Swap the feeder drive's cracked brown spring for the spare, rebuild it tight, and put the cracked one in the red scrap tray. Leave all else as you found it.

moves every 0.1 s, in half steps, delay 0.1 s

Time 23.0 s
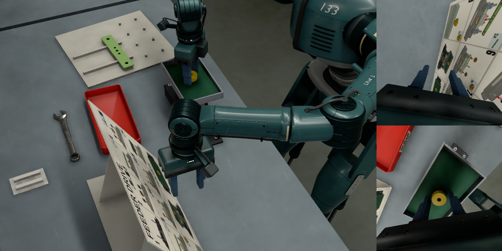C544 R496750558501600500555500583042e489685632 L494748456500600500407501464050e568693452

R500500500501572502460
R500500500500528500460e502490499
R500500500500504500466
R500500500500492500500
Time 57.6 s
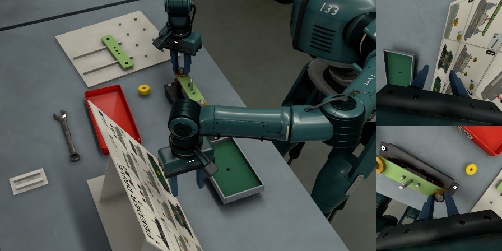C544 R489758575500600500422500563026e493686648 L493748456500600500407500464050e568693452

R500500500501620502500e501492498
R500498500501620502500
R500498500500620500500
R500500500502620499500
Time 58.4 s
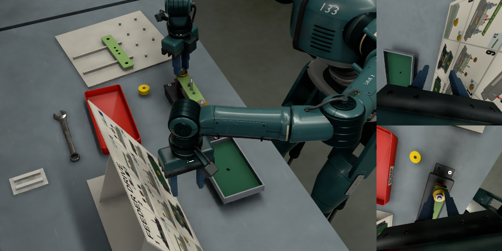C544 R489758575500600500575500566026e494684648 L494748456500600500407500464050e568693452

R500500500500528500500
hold
R500500500500492500500 L500500500
R500500500500452500500
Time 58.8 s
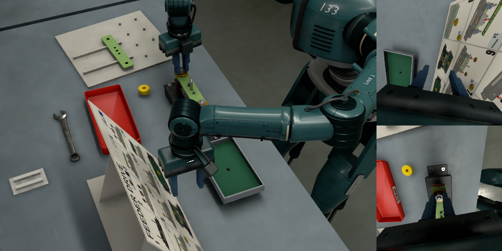C544 R489758575500600500587500549016e494684648 L494748456500600500407500464050e568693452

R500500500500408500500e500500500
R499500498498384501500
R499500498498380501500
R500500500498380501500e501504502
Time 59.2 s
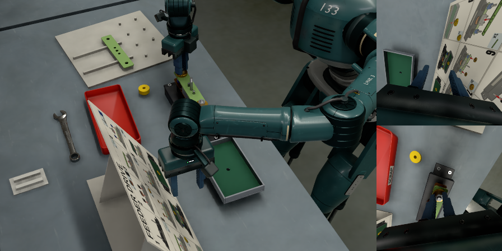C544 R489758575500600500539500592016e493685648 L494748456500600500407500464050e568693452

R500500500498380499500
R500500500498378499500
R500500500498380501500e500504500
R499500498498380501500
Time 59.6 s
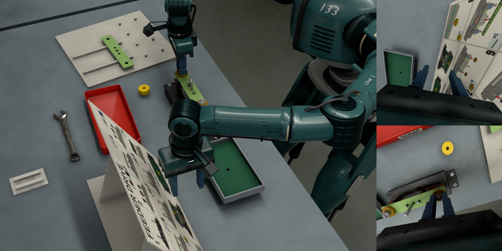C544 R489758575500600500455500589016e494686648 L494748456500600500407500464050e568693452

R500500500498380501500
R500500500498380499500e501504502
R500500500498380499500
R500500500498380501500
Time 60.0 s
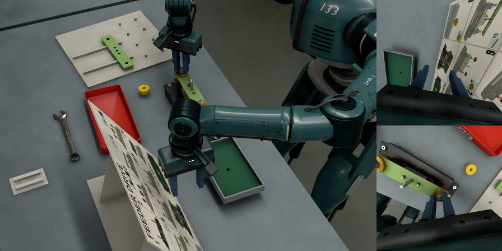C544 R489758575500600500403500523016e493686648 L493748456500600500407500464050e568693452

R500500500498380501500
R500500500500380500500e499498498
R500500500500380500500
R500500500498380501500
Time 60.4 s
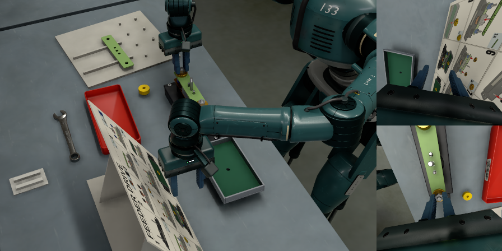C544 R489757575500600500420500440016e493687648 L494748456500600500407500464050e568693452

R500500500498380499500
R500500500499378498500e499500498
R500500500500380500500
R500500500498380501500
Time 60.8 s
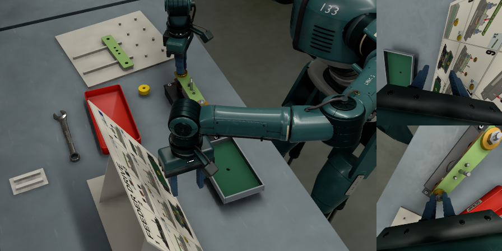C544 R489757575500600500495500400016e493688649 L494748456500600500407500464050e568693452

R500500500498380501500
R500500500498380501500e500500500
R500500500500388500500
R500500500500428500500
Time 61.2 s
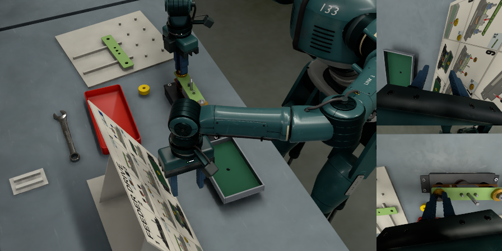C544 R489757575500600500573500431016e493689649 L493748456500600500407500464050e568693452

R500500500500472500500
hold
hold
R500500500500500500515
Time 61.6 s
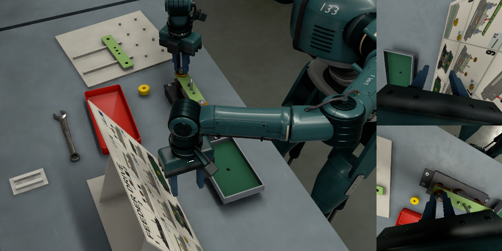C544 R489757575500600500586500449016e493689649 L494748456500600500407501464050e568693452

R500500500500500500510
hold
hold
R500500500500508500500
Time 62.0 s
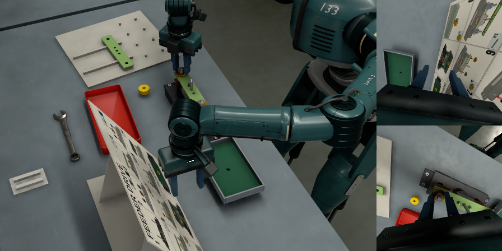C544 R489757575500600500586500449026e493689649 L494748456500600500407500464050e568693452

R500500500500548500500
R500500500500592500500e501498502
R500500500500616500500
R500500500502620499500e500492500
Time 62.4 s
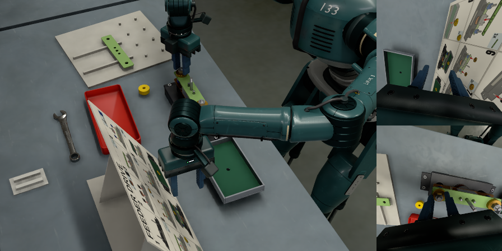C544 R489757575500600500556500417026e493689649 L493748456500600500407500464050e568693452

R500500500502620499500
R499500498500620500500
R500500500500620500500e502494499
R500500500502622499500
